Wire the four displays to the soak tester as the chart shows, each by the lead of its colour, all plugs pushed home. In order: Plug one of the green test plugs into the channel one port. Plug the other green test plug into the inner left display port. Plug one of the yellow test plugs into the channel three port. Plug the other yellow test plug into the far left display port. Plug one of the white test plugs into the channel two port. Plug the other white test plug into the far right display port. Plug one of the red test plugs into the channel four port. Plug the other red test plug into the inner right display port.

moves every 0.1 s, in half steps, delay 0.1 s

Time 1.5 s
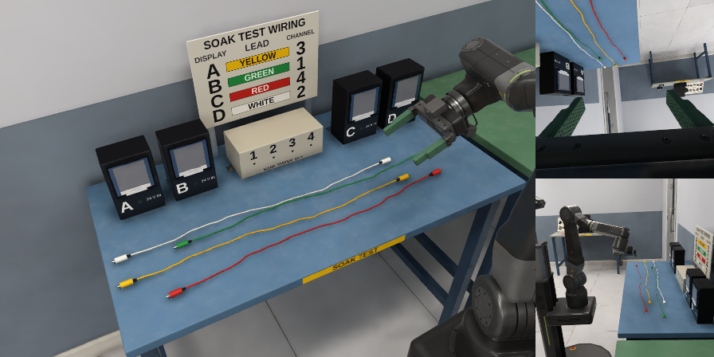C541 R565656452418549470533499406110e608587385

hold
B504504500
B512513500
R496500501 B523524500
B530532500
B532534500
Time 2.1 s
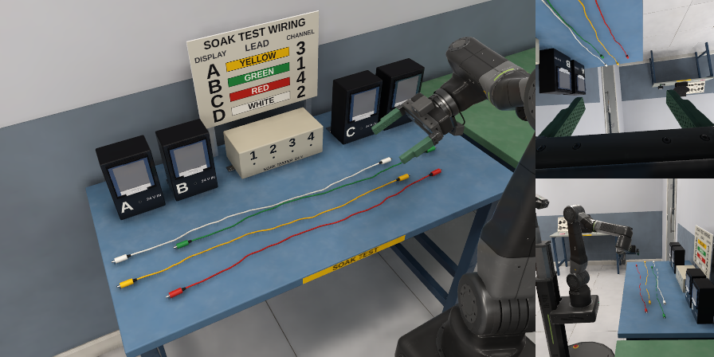C541 R553656456418548471533499406110e596587388

B528529500
B519519500
B507508500
hold
hold
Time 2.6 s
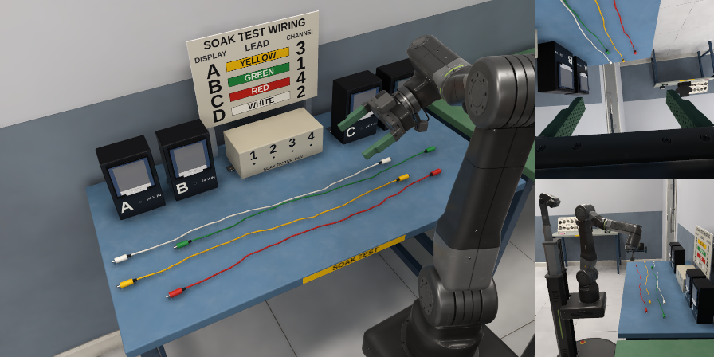C541 R541656459418549470533499406110e584587391

hold
hold
hold
hold
R515508514501502494460
R530516533500504490460
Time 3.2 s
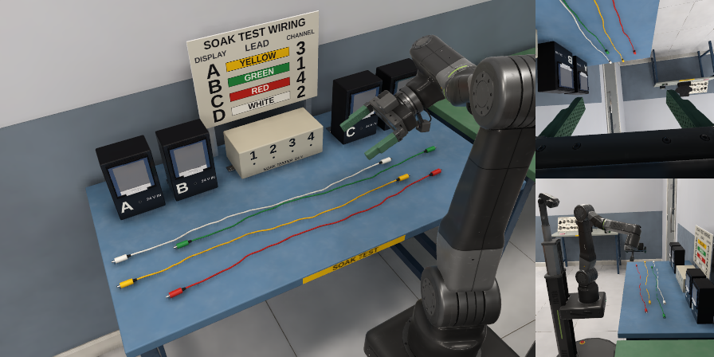C541 R541656459418549471533498406110e584587392

R539522546501506480460
R543528548502506472500
R548530552503508466500
R551532557506508462460
R555534559506506462460
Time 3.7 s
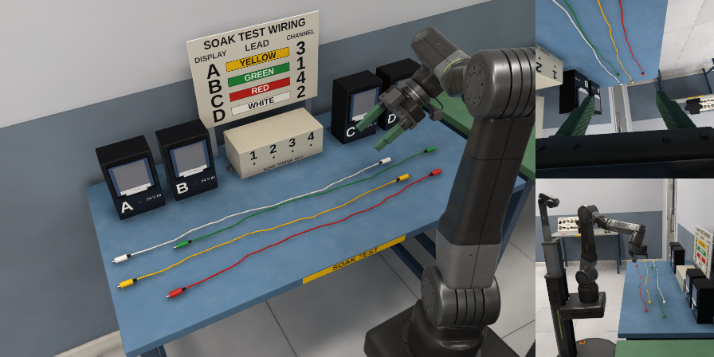C541 R553663473430568476526493404070e584589401

R555534559508506463460
R555532559510504462500
R557532558510502462500
R558534560510500462500
R559534561510500462500
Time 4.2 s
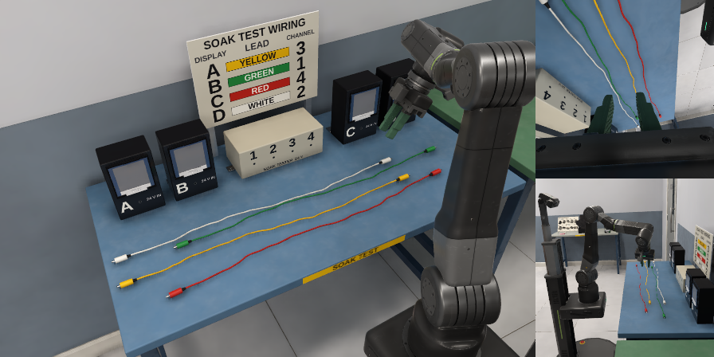C541 R569673490458589484520492402030e583591412

R558534560511498463500
R558534560514494464500
R558534560514492464500
R561534560514492464500
R561536560514490464500
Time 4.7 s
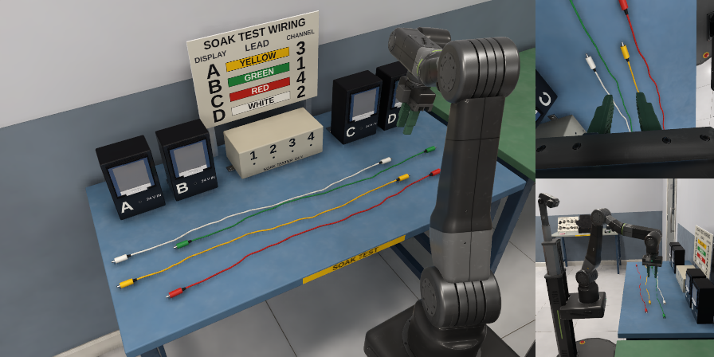C541 R585682507491599494522496403030e581595424

R558536560514488464500
R557538558515486465500
R557540558516484467500
R554544555515482468500
R553546553513480469500
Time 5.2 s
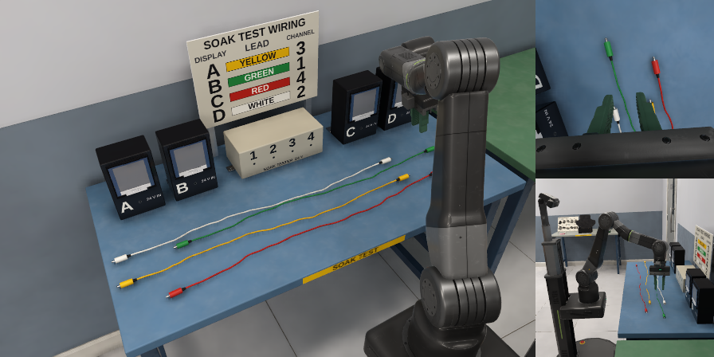C541 R602693524522597508534500406030e580601436

R549550547512482475500
R542554539509486482500
R530550526508492490500
R518540512
R507520503
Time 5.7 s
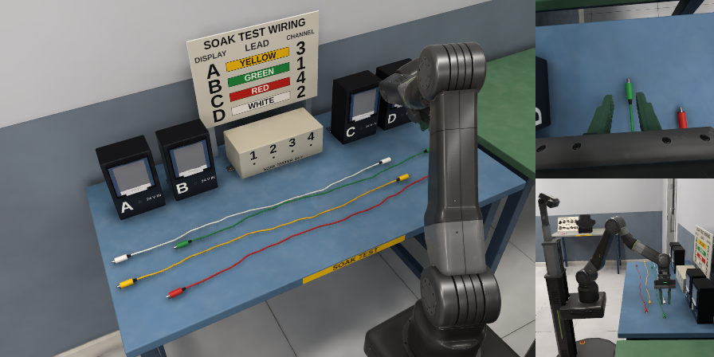C541 R613707535536591518545500411030e581608446

R500506500500500500500
hold
hold
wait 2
R499496496
hold
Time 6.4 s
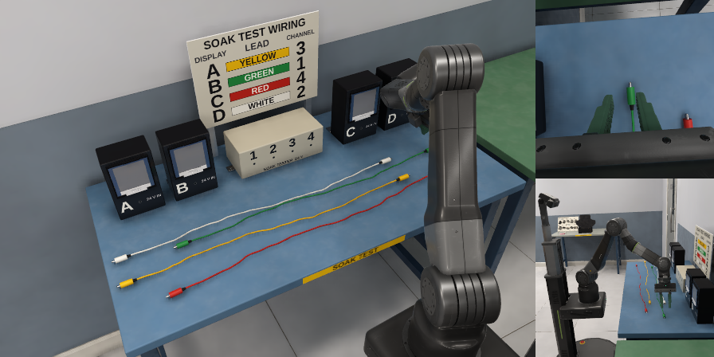C541 R613709535536591518545500411030e581608446

R499496496
hold
hold
hold
R502510496
R504524492500502500500
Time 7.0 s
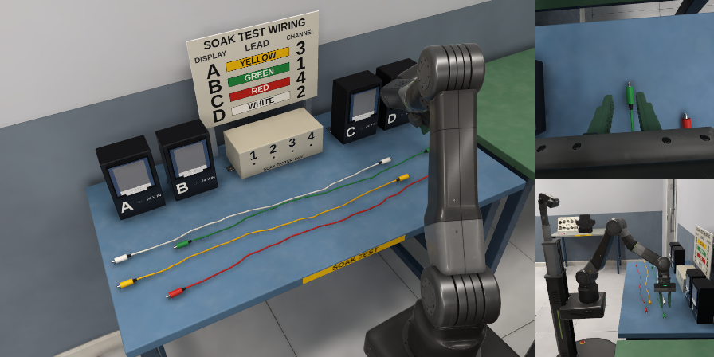C541 R613710535536591519545500411030e581608447

R508540490
R509550492
R505540494
R501524494
R499512496502502499500
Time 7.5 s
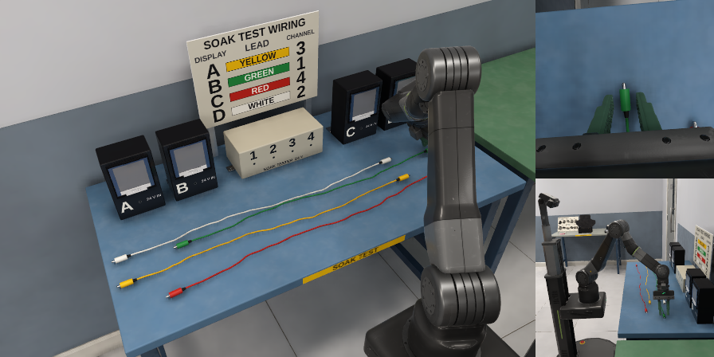C541 R615720534537591518544500410030e582611451

R499506498
R499502498500500500500
hold
hold
R501498497500500500470
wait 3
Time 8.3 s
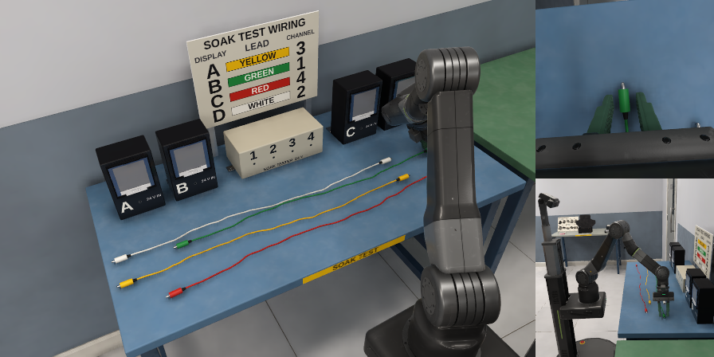C541 R615721534537591518544500410030e582612451

hold
hold
R499496498
R499484498
R499470498
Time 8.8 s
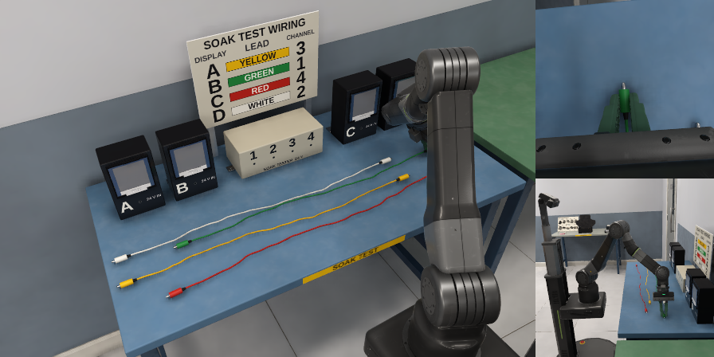C541 R615720534537591518544500410013e582611451

R499454498
R499448498
R499464496
hold
hold
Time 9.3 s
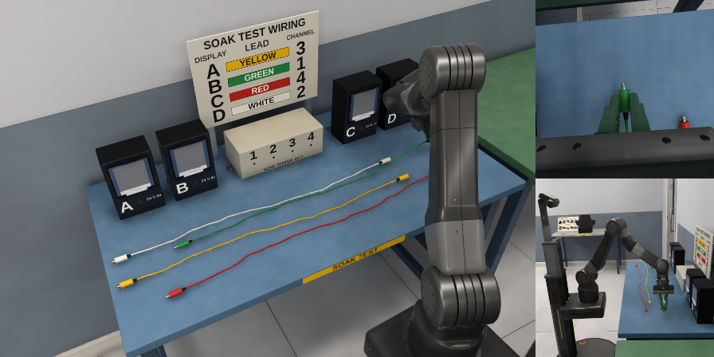C541 R615711533537591518544500410013e582608447

hold
R483488492500498500500
R464476486500494500500
R446470478502486499500
R435468472500478500500
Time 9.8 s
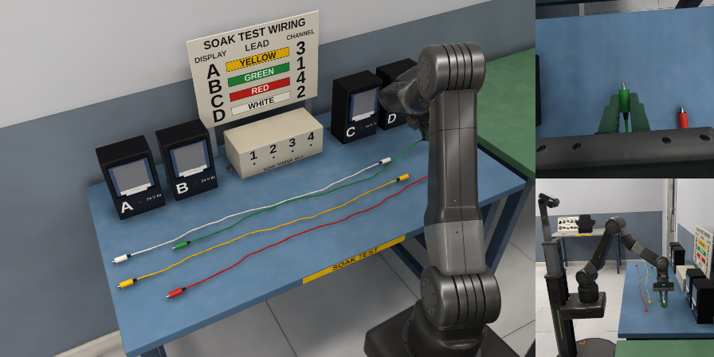C541 R608708531536591520549500413013e579605442

R424468470500470500500
R416470470500466500500
R414474467500464500500
R413476465498464501500
R410480464498464501500
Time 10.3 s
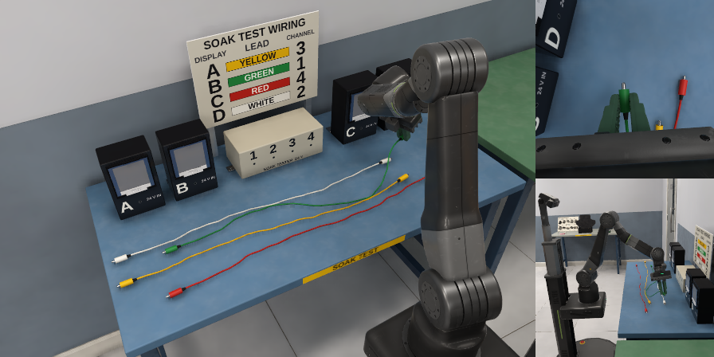C541 R585700523528591530574499432013e573597428

R410484464501464502500
R410490464501464502500
R410492464498464501500
R410494464498464501500
R410496464498466501500
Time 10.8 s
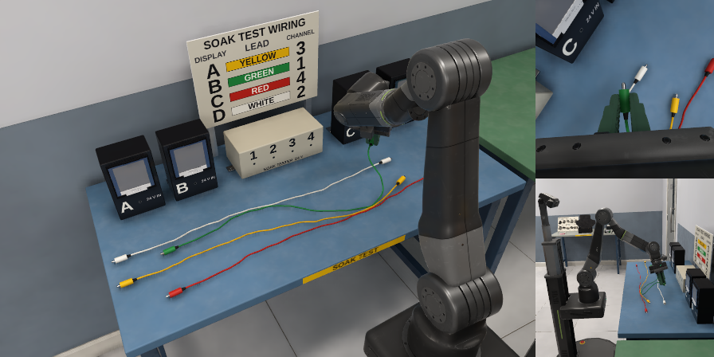C541 R560697513516591538592499462013e569594416

R409498463501466502500
R409502463500464500500
R410506464498464501500
R410508464498464501500
R410508464501464502500
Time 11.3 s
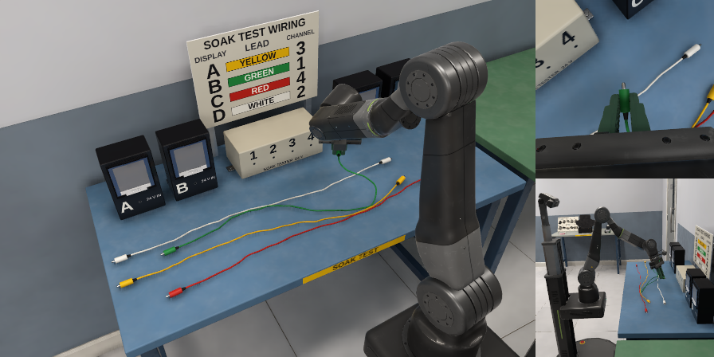C541 R535699503503591541600499495013e564593410

R410510464501464502500
R410514464498464501500
R410518467498464501500
R409522470498464501500
R410524474500464500500
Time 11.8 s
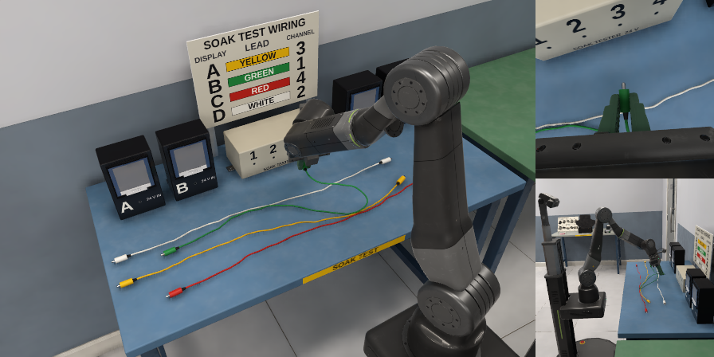C541 R509703494489591539596499529013e556594410

R408528486501472502500
R407530498499482503500
R422530517
R442522532500498500500
R463512535
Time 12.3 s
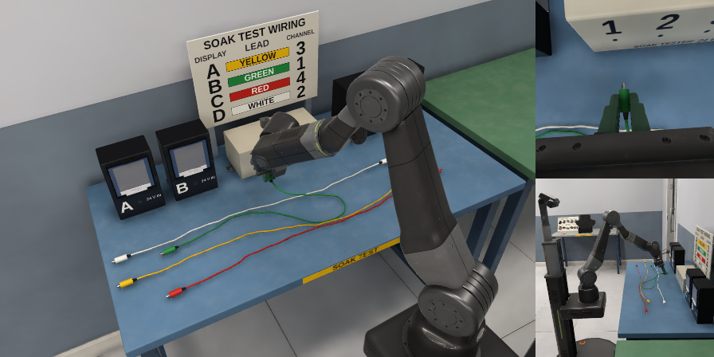C541 R487711496483591537590500543013e542602417

R480506531
R492502517
hold
hold
hold
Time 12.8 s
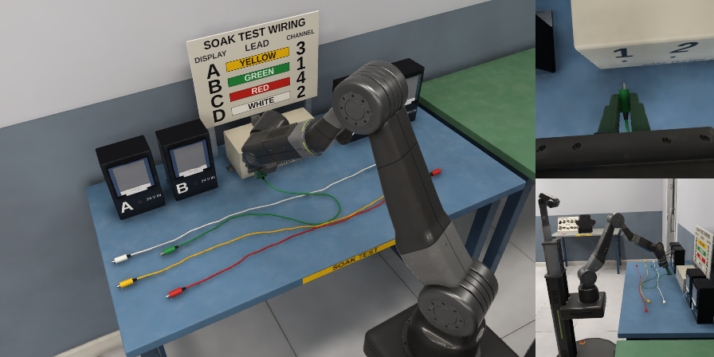C541 R484712500483591537590500543013e539604420

hold
R503498501
R504498499
R504498499
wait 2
R497498514
